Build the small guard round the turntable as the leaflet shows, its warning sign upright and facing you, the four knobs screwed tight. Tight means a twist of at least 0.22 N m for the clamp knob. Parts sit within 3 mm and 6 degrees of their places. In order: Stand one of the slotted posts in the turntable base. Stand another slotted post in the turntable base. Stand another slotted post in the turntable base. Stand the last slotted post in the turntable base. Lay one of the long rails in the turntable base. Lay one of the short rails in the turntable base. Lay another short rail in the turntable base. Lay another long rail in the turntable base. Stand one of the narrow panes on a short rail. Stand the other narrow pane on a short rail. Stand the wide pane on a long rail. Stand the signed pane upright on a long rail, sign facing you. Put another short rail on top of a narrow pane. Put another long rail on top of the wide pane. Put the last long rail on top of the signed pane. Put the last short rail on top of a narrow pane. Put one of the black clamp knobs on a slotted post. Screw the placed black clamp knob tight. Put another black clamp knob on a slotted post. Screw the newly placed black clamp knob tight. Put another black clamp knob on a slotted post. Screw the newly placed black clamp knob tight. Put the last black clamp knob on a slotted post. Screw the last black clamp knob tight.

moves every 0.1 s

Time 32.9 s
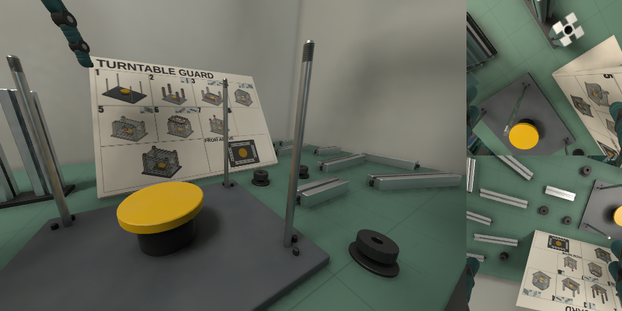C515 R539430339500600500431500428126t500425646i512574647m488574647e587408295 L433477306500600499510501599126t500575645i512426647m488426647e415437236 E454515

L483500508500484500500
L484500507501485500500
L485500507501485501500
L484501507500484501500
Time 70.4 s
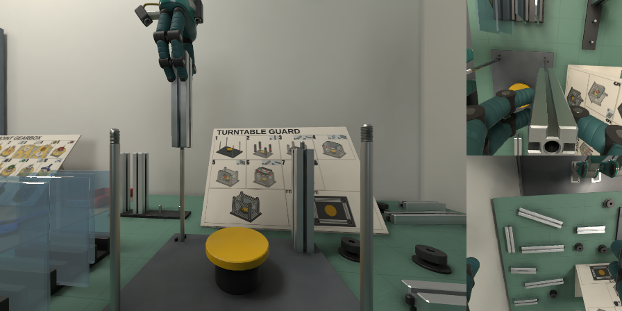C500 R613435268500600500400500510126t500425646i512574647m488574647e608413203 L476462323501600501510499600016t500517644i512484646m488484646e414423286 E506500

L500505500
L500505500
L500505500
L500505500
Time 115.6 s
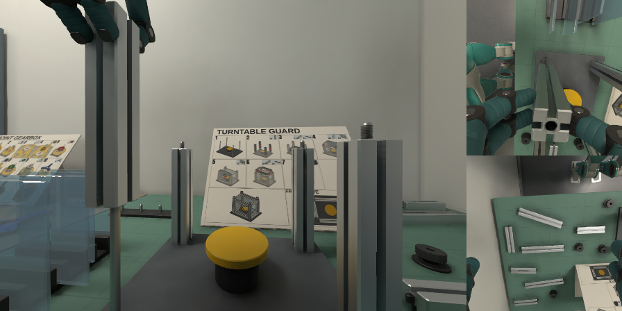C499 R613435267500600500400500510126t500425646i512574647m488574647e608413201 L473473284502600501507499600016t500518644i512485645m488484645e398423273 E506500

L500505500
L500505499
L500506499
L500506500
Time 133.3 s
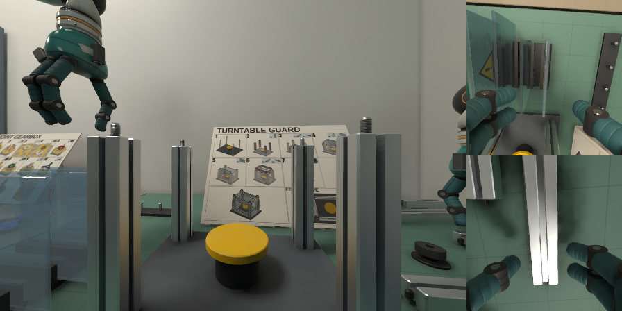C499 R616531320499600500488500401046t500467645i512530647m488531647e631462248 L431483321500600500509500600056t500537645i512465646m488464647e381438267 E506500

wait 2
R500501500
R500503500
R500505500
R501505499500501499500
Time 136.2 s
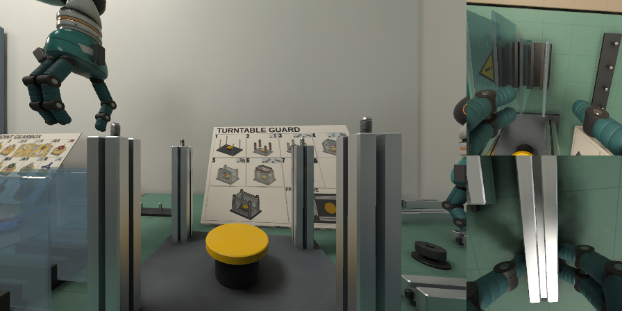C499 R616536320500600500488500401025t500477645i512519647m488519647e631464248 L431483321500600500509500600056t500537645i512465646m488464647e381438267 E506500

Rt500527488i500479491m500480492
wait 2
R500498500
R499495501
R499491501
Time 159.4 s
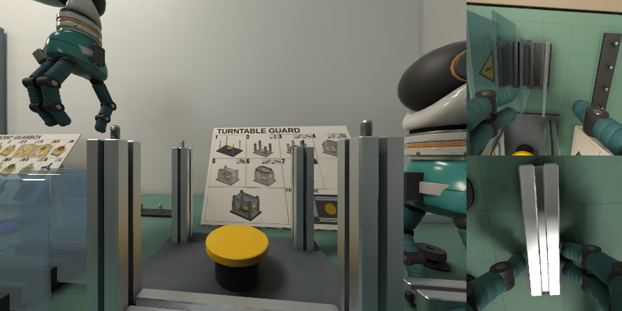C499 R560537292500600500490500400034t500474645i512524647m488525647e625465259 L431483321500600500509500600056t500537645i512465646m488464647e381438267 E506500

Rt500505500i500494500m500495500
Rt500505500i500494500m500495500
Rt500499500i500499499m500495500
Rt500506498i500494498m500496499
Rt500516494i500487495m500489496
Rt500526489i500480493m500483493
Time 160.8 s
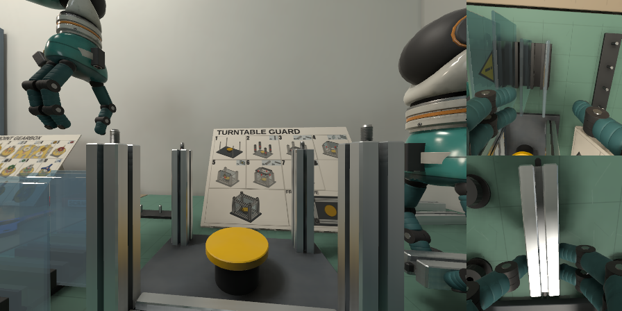C500 R559527294500600500492500400024t500478645i512519647m488519646e625460259 L431484322500600500509500600056t500537645i512465646m488464647e381438268 E506500

R498482499500487500500
R498484499500485500500
R498485499500484500500
R498485499500484500500
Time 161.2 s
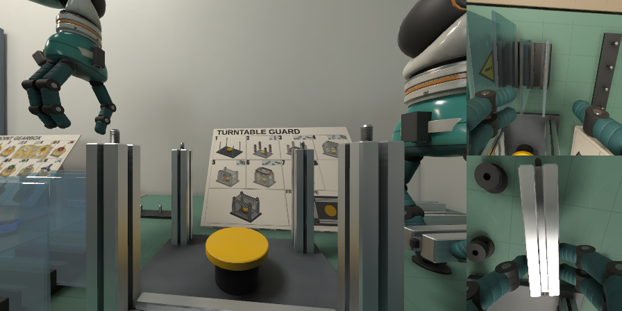C500 R559520293500600501514501401024t500478645i512519647m488519646e625458259 L431484322500600500509500600056t500537645i512465646m488464647e381438268 E506500

R498485499500484499500
R498485500500484499500
R497485500500484500500
R497486500500484500500
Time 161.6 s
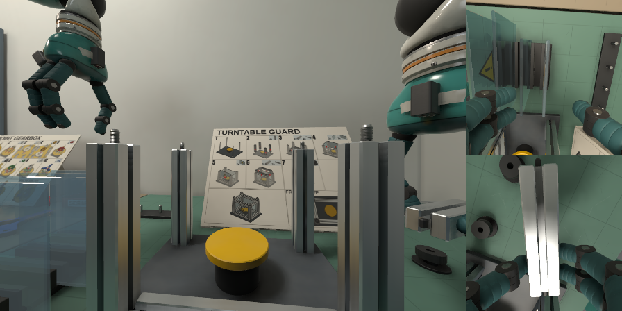C500 R558513293500600501537501407024t500478645i512519647m488519646e624456259 L431484322500600500509500600056t500537645i512465646m488464647e381438268 E506500

R498486499500484500500e498493500
R498485500500484500500e498492500
R498485500500484500500
R497486499500484500500
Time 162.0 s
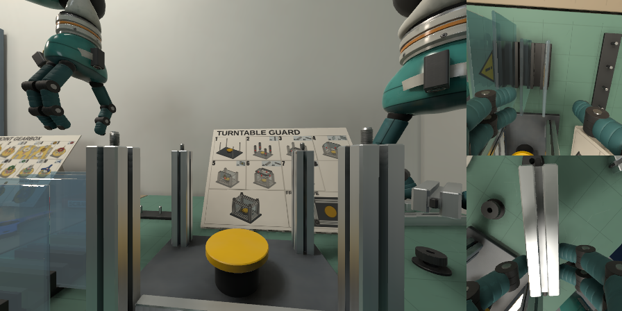C500 R557508293500600501559501419024t500478645i512519647m488519646e623454259 L431485322500600500509500600056t500537645i512465646m488464647e381438268 E506500

R497485499500484500500
R497485499500484499500
R498485499500484499500
R497486499500484500500
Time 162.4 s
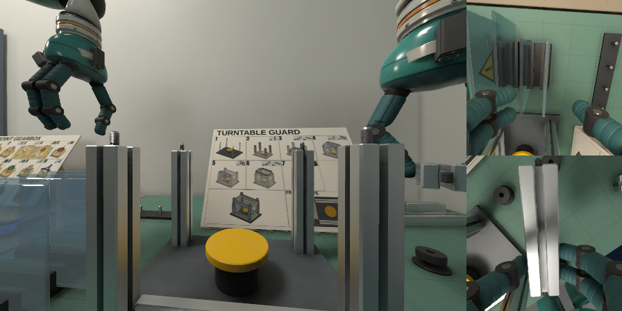C500 R556501292500600501577500436024t500478645i512519647m488519646e622452260 L431484322500600500509500600056t500537645i512465646m488464647e381438268 E506500

R497486499501484500500
R497486499500484500500
R498486499500484500500
R498486499500484500500
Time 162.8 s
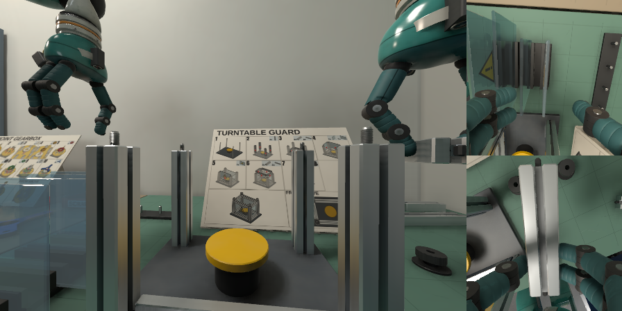C500 R554495292500600501590501457024t500478645i512519647m488519646e621451261 L431484322500600500509500600056t500537645i512465646m488464647e381438268 E506500

R497485499500484500500
R496485499500485500500e496493502
R496485499500485500500
R491486500500487500500
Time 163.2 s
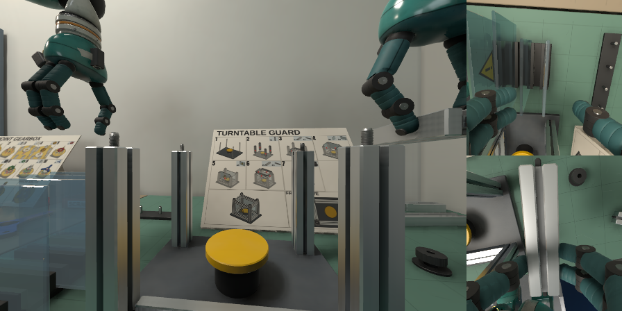C500 R553488292500600501598501479024t500478645i512519647m488519646e619449262 L431485322500600500509500600056t500537645i512465646m488464647e381438267 E506500

R483489501501490500500
R473492503500493499500
R464495504
R461497504
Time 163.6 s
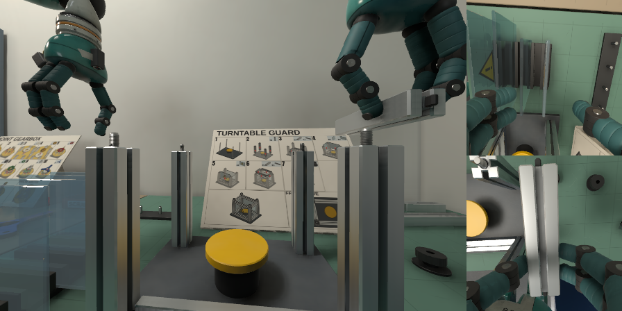C500 R542485293500600501600500490024t500478645i512519647m488519646e610447271 L431485322500600500509500600056t500537645i512465646m488464647e381438267 E506500

R464498503501500501500e472492520
R473502502 Le500503501
R483507501
R491511501
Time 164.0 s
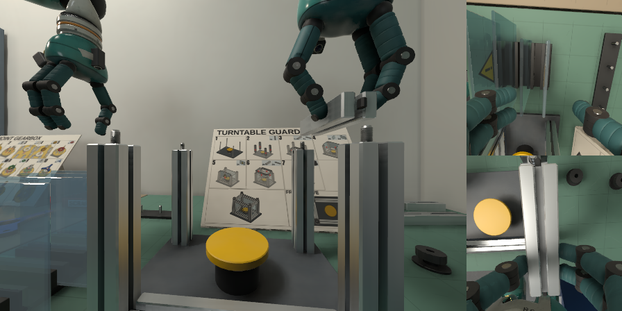C500 R525491295500600501599500490024t500478645i512519647m488519646e596450280 L426489323500600500509500600056t500537645i512465646m488464647e376443270 E506500

R497508502
R500508501
hold
hold
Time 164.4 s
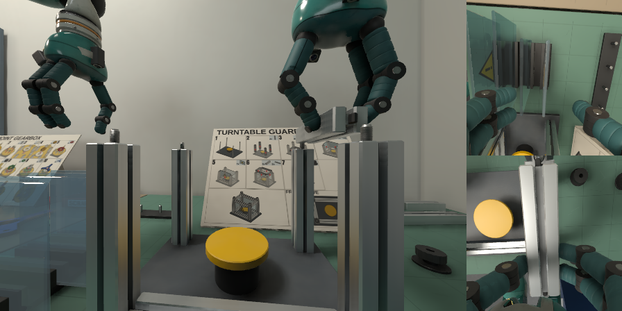C500 R529488294499600502600501490024t500478645i512519647m488519646e600447280 L431484322500600500509500600056t500537645i512465646m488464647e381438268 E506500

hold
R501500500
R501501500499500500500e501497499
R502503500
R502504500499499500500
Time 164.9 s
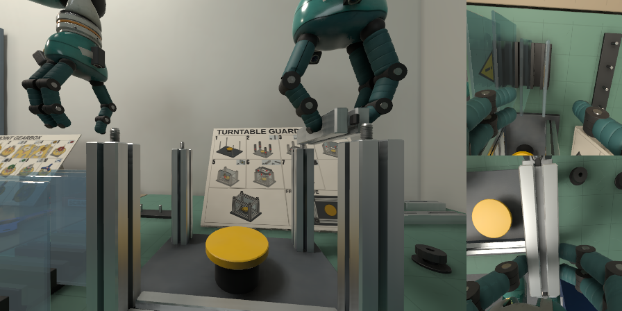C500 R529489294500600501600501490024t500478645i512519647m488519646e601446279 L431484322500600500509500600056t500537645i512465646m488464647e381438268 E506500

R501504500499499500500
R500505500
R500506500
R500505500
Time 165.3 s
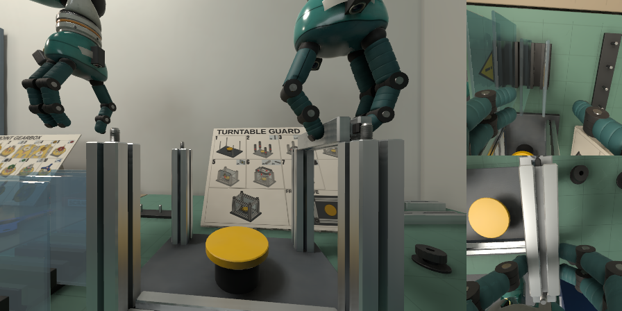C500 R530491294500600500600500491024t500478645i512519647m488519646e601447279 L431484322500600500509500600056t500537645i512465646m488464647e381438268 E506500

R501505500501500499500
R501505500
R500505500
R500506500
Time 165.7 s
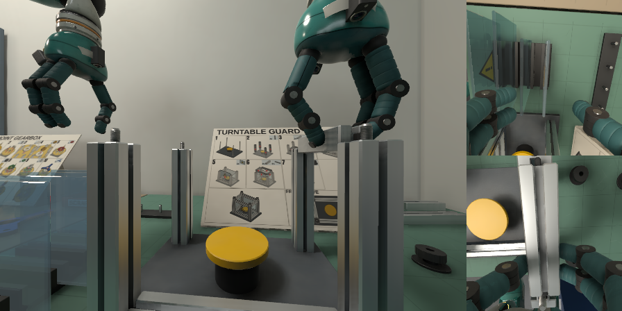C500 R530493294500600501600500491024t500479645i512519646m488519646e601448280 L431484322500600500509500600056t500537645i512465646m488464647e381438268 E506500

R500500500
hold
hold
hold
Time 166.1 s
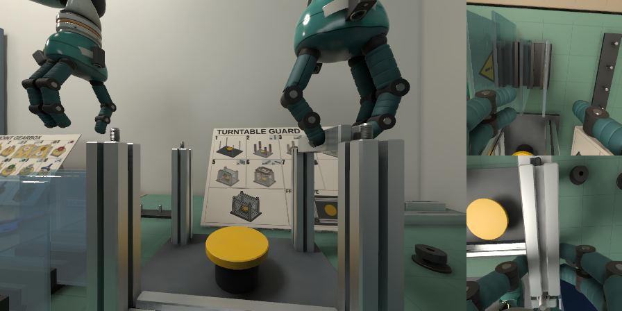C500 R530492294500600501600500491024t500479645i512520647m488520646e601448280 L431484322500600500509500600056t500537645i512465646m488464647e381438268 E506500

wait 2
R500500500
hold
R499500500500501500500
hold
R499501500
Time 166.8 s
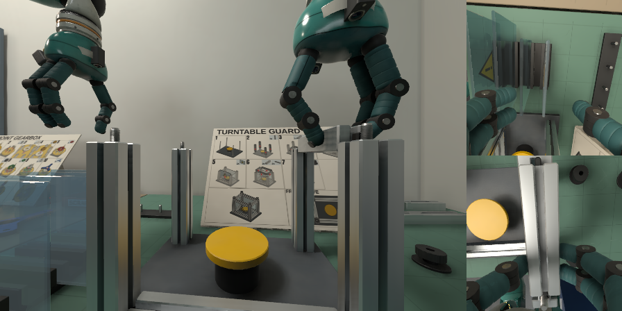C500 R530493294500600501600500490024t500479645i512520647m488520646e601448280 L431484322500600500509500600056t500537645i512465646m488464647e381438268 E506500

R499502500
R499502500
R500503500
R500503500
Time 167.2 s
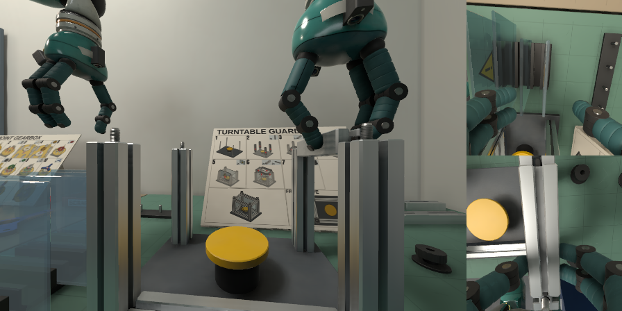C500 R529494294500600501600500490024t500479645i512520647m488520646e601448280 L431484322500600500509500600056t500537645i512465646m488464647e381438268 E506500

R500503500
R500503500
R501503500
R501503500
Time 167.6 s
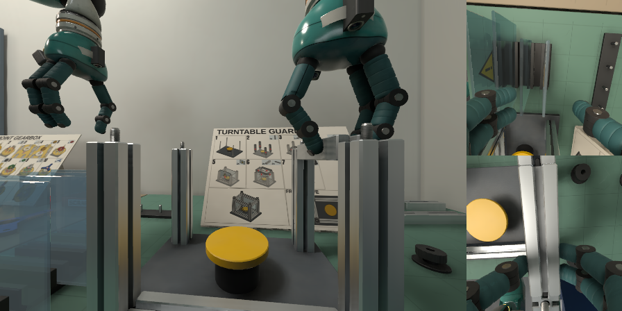C500 R529495294500600501600500490024t500479645i512520647m488520646e601449280 L431484322500600500509500600056t500537645i512465646m488464647e381438268 E506500

R501503500
R500503500
R500503500
R500503500
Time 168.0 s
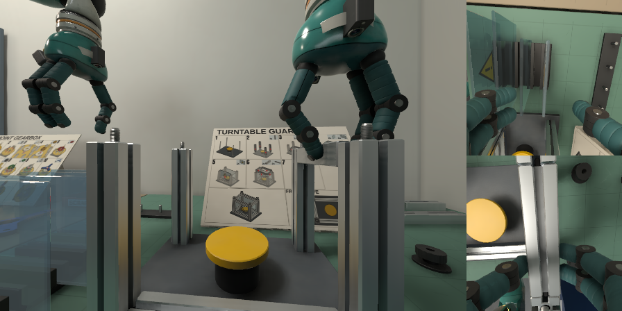C500 R529496294500600501600500490024t500479645i512520647m488520646e601450280 L431484322500600500509500600056t500537645i512465646m488464647e381438268 E506500

R500503500
R500503500
R500502500
R500502500
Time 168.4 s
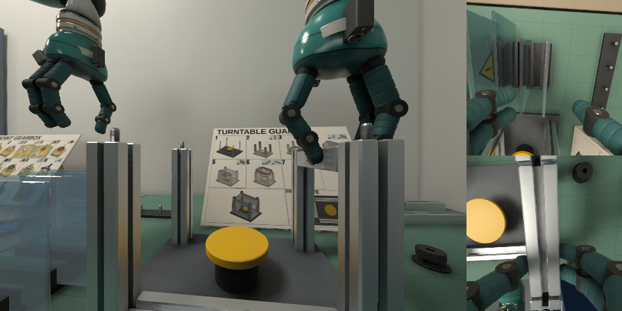C500 R529498294500600501600500490024t500479645i512520647m488520646e601450280 L431484322500600500509500600056t500537645i512465646m488464647e381438268 E506500

hold
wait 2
R500501500
R500503500
R500504500
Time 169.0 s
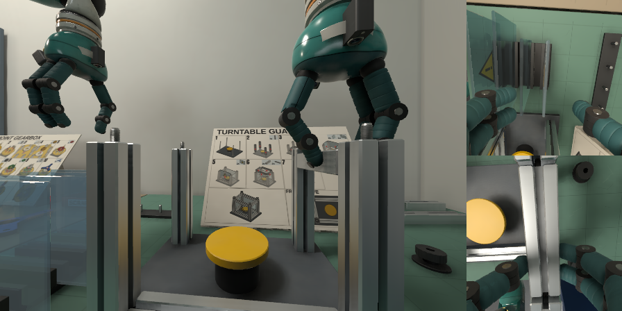C500 R529499294500600501600500490024t500479645i512520647m488520646e601451281 L431484322500600500509500600056t500537645i512465646m488464647e381438268 E506500

R500505500
R500506500
R500506500501500501500
R500505500
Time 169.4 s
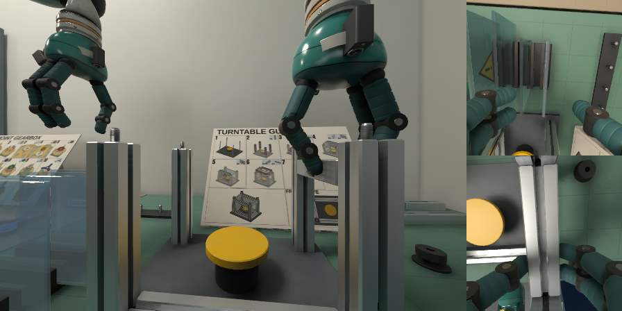C500 R529501294500600501600500491024t500479645i512520647m488520646e602452281 L431484322500600500509500600056t500537645i512465646m488464647e381438268 E506500

R500505500
R500506499
R500506499
R500505500
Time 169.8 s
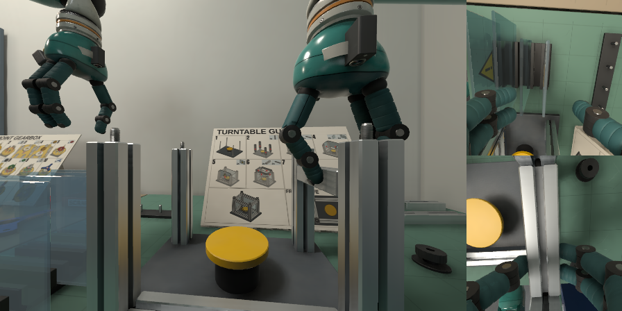C500 R529503294500600501600501490024t500479645i512520647m488520646e602454281 L431484322500600500509500600056t500537645i512465646m488464647e381438268 E506500

R500505500
R500505500
R500505500
R500506500
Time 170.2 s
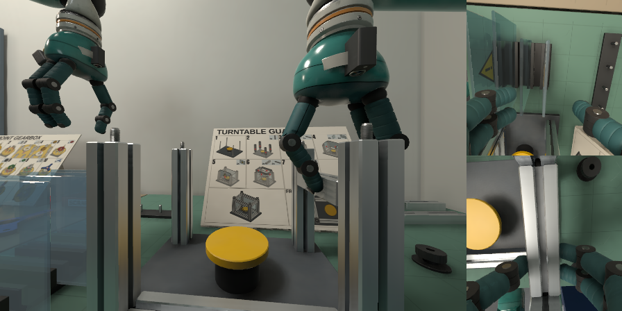C500 R529506294500600502600501490024t500479645i512520647m488520646e603455281 L431484322500600500509500600056t500537645i512465646m488464647e381438268 E506500

R501506500
R501505500
R500505500
R500506500
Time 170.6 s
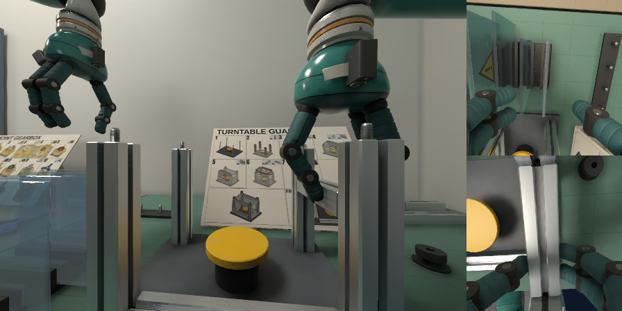C500 R524513295500600502599501490024t500479645i512520647m488520646e598461282 L426488323500600500509500600056t500537645i512465646m488464647e376443270 E506500

R500506500
R500505500
R500505500
R500505500
